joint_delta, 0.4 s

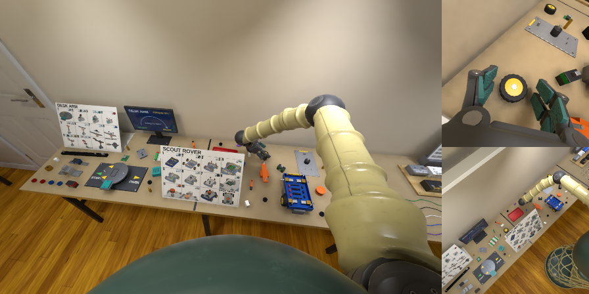R joints 87 28 41 73 72 77 -32, 813 -425 804, 0 -71 -71, -100 0 0, 76. Torso joints 827. Base. Camera 129 -15 1674, 66 -12 -74, -18 -98 0

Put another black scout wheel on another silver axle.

R499502501500500495499460 B500500500
